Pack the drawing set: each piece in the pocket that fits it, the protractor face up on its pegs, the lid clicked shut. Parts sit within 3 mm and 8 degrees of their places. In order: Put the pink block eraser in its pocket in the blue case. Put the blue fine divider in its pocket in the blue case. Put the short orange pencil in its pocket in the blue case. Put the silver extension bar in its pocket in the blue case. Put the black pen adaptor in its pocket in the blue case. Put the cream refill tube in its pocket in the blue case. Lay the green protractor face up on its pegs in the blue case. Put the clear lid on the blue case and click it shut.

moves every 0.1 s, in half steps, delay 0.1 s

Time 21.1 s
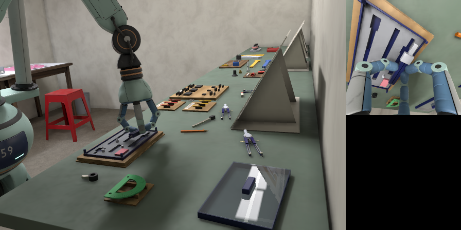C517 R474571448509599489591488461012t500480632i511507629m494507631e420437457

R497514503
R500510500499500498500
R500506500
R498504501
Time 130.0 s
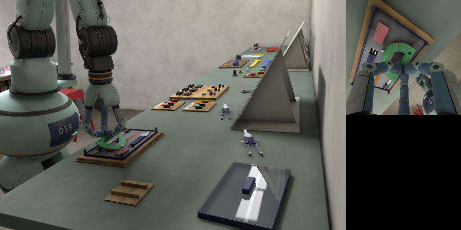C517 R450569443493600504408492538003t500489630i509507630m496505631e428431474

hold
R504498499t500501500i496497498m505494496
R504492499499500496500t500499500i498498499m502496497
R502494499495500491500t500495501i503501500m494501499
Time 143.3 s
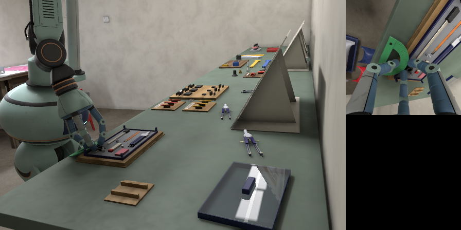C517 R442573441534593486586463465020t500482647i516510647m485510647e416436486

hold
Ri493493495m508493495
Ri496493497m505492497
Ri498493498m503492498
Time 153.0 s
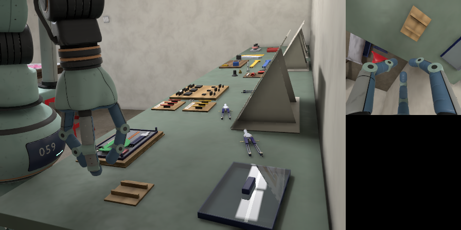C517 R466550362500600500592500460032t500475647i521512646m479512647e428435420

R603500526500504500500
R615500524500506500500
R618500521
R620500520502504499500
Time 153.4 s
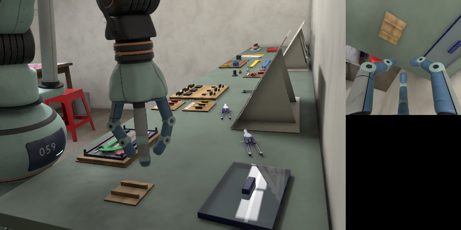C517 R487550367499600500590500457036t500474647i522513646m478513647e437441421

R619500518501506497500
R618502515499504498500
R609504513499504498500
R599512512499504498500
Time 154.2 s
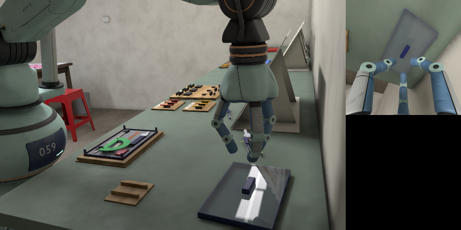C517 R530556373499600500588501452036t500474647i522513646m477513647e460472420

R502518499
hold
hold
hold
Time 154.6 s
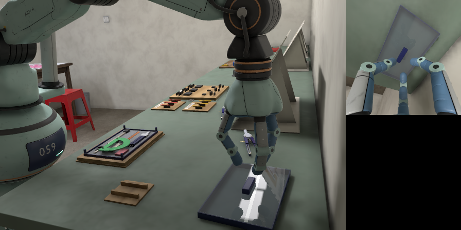C517 R531561373500600500588500452036t500474647i522513646m477513647e461475420

R501518502
R502536506
R502546506
R501544502500498500500
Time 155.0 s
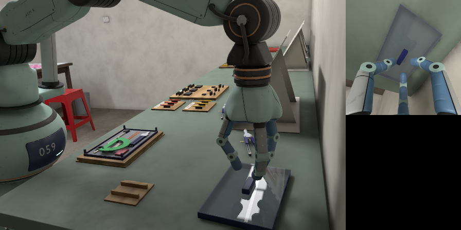C517 R531565374500600500588500452036t500474647i522513646m477513647e461477419

R500534500
R500520500
hold
hold
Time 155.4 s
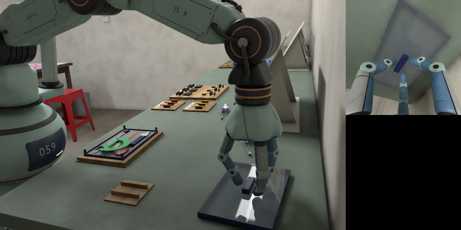C517 R531572374500600500588500453036t500474647i522513646m477513647e462481419

hold
Rt500505500i496498500m505497500
hold
Rt500505500i496498500
Rt500505500i496498500m505497500
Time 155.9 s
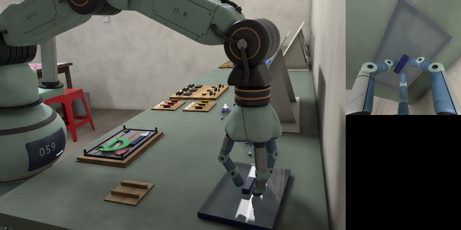C517 R531572374500600500588500453030t500477647i520511646m480512647e462480419

Rt500505500i496498500m505497500
Rt500501500i496498500m505497500
Rt500499500i496498500m505497500
Ri496497500m501499499
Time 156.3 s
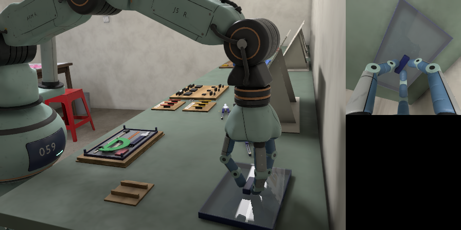C517 R531572374500600500588500453021t500481647i516509647m484509647e462480419

Ri496497500
Ri495497500m500500499
Ri495497500
R500502500i495496499
Ri494496499
Ri494496499
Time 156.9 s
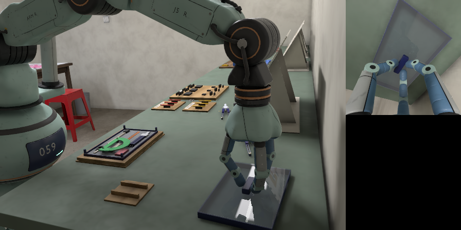C517 R531572374500600500588500453017t500479647i511507648m486508647e462480419

Ri494496499
Rt500503499i496498498m501499499
Rt500509497i490494494m508495496
Rt500514494i484490489m515491492
Rt500517492i480487485m518490489
Ri483487487m514491491
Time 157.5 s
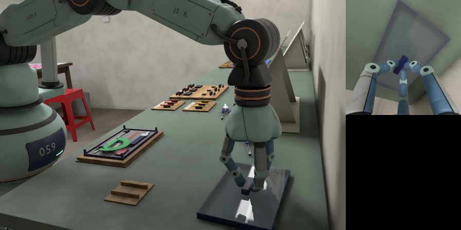C517 R531572374500600500588500453010t500480647i506506647m490506645e462481419

Rt500516492m512491492
Rm511491493
R500492500i484486488
R500478500
R499454498
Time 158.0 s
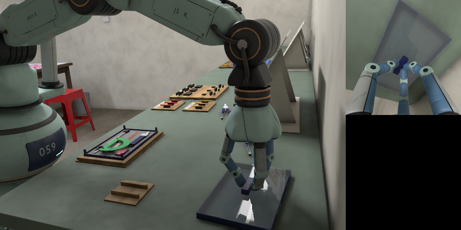C517 R531572374500600500588500453008t500481646i505506646m492506644e462480419

R498430501
R486422509i486486488
R466436524
R444456541500498500500
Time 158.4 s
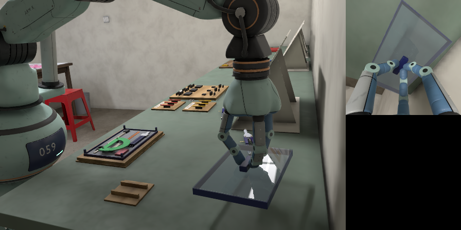C517 R530559375500600500588500453008t500481646i504505646m492505644e460472421

R425478560
R410492573503496501500i487485488m511491493
R402498580
R399502583501496502500
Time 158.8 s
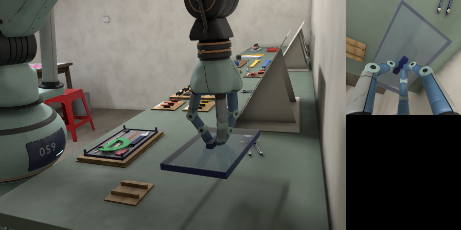C517 R515553387501600500589499455007t500481646i504505646m492505644e450449428

R397502584501496502500
R399500579501496502500
R407500570i488484488m510491492
R427500555503498503500
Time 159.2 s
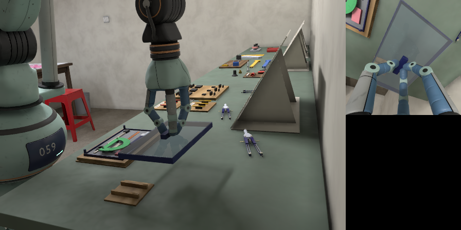C517 R493553404501600499590499457007t500481646i504505646m492505644e438432438

R451500537
R474500519t500517492i488484489m509491494
R490500507
hold
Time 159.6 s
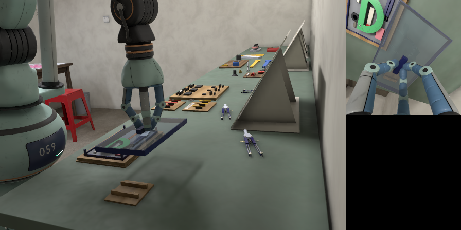C517 R481553413500600500591500458007t500480647i504504646m492504644e431426443

hold
hold
B497502500
B488508500
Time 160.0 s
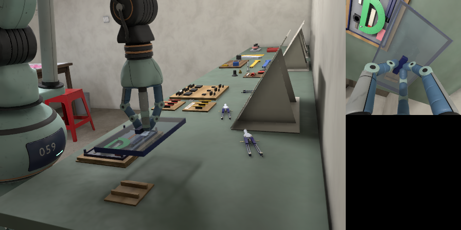C517 R481553413500600501591501458007t500480647i504504646m492504644e431426443

Rt500518492i489484489m508491494 B476517500
B465524499
B458529499
R499498503 B456530499
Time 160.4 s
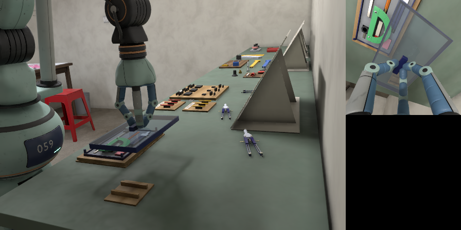C517 R475554422499600501591501458007t500480647i504504646m492504644e425427452

B459527500
Rt500518491i490483489m507492494 B465523500
B475517500
R501502497500498500500 B488508500
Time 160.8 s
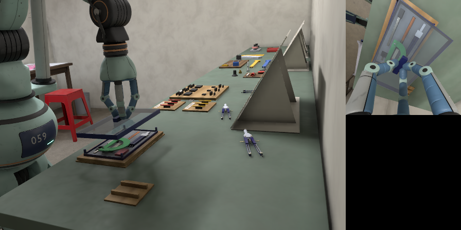C517 R463553441500600501591500458007t500480647i504504646m492504644e414427470

hold
Rt500519491i490483490m506492495
R501500497
hold
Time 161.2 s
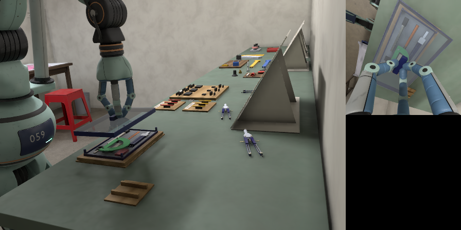C517 R462554443500600501591500459007t500480647i505504646m492504644e412426473

hold
hold
R502516508500496500500
R505532515500494500500m505491495
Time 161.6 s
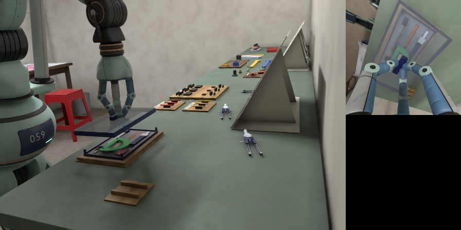C517 R462553443500600501591500459007t500480647i504504646m492504644e412426473

R504538513500496500500
R502534506
R501520502
R500508500
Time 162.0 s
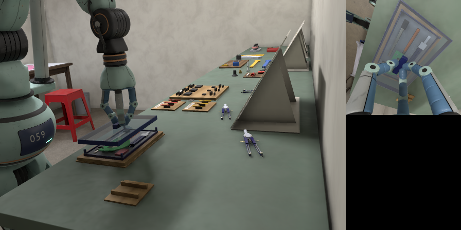C517 R462561446500600501592500461007t500480647i504504646m492504644e416430472

hold
hold
hold
hold
R504506501502496506500t500519490i491484490m504491496
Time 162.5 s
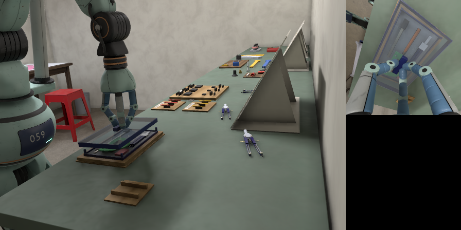C517 R462562446500600501592500461007t500480647i504504646m492504644e417430471

R509514501503494510500
R507514502502496508500
R503510501
R500508500
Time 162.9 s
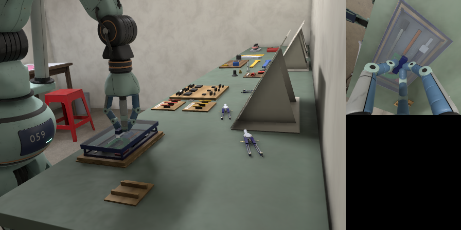C517 R463564446495600502593506464007t500480647i504504646m492504644e420433470

R500512500
R500512500
R500510500
R498506501
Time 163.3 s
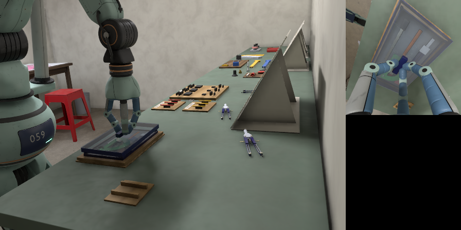C517 R464566446495600502593506464007t500480647i504504646m492504644e421434470

hold
hold
hold
R502506499
R502512499
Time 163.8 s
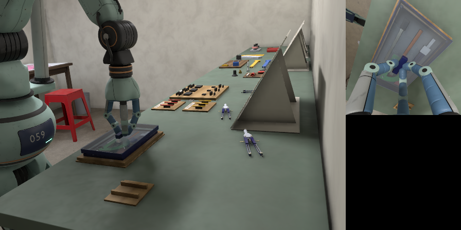C517 R463567446495600502593505464007t500480647i504504646m492504644e421434469

R500514500t501520490i492485491m503490496
R498518501
R498518501
Rt500518492i485490488m514494491
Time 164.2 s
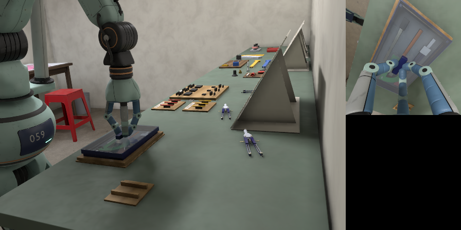C517 R463568446495600502593505464007t500479647i504503645m491503644e422435469

R498506501
R498498501
R500496500
R500496500
hold
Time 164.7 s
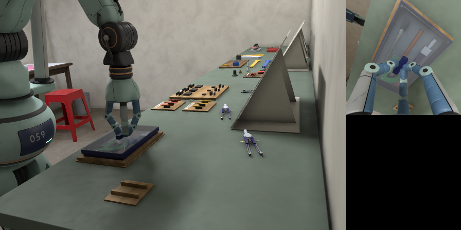C517 R463568446495600502593506464007t500480646i504505645m492505644e422435469

hold
Rt500512495i488490491m510494494
R500496500t500504498i496497497m503498498
Rt500499500i501501500m499501500
R500496500t500497500i503502500m497502500
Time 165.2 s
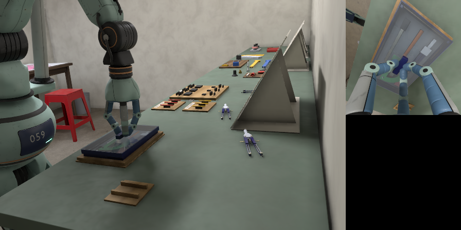C517 R463567446495600502593505464008t500480647i504505645m492505644e422435469

R499496498t500495500i504502500m496502500
R499490498t500489499i517508500m489506501
R500472500498500494500t500493500i517507501m488506502
R498450501497500490500t500499500
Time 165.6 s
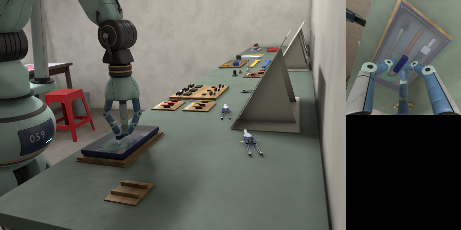C517 R463566446495600502593505464019t500474647i509508646m488508644e421434470

R497440499498500492500i507502501m494503502
R499442498
R502442499
R500438500
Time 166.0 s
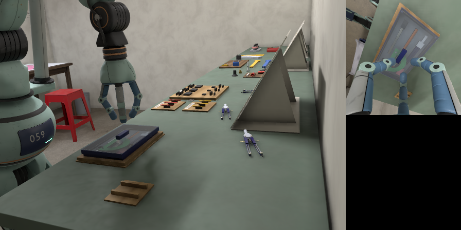C517 R463554446500600500593500464037t500473647i523514647m478513646e413427474

R498438501
R498444501
R500466500
R500488500
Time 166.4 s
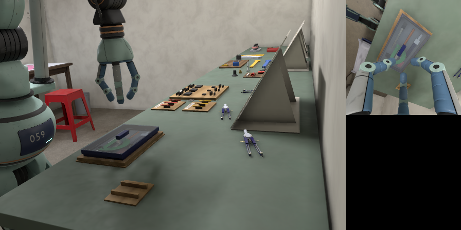C517 R463541446500600500593500464037t500473647i523513647m477513647e405422477

hold
hold
hold
hold
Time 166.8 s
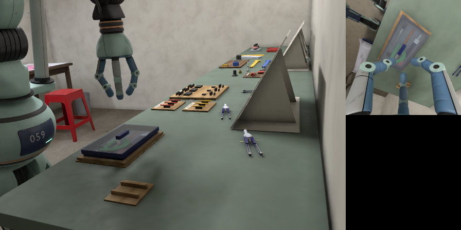C517 R463540446500600500593500464037t500473647i523513647m477513647e405422478

hold
hold
hold
hold
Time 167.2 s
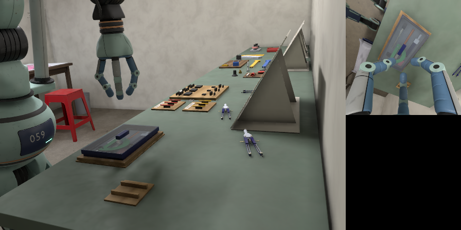C517 R463540446500600500593500464037t500473647i523513647m477513647e405422478

hold
hold
hold
hold
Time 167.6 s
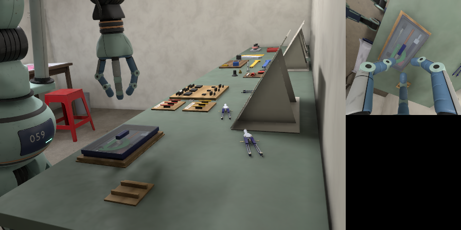C517 R463540446500600500593500464037t500473647i523513647m477513647e405422478

done
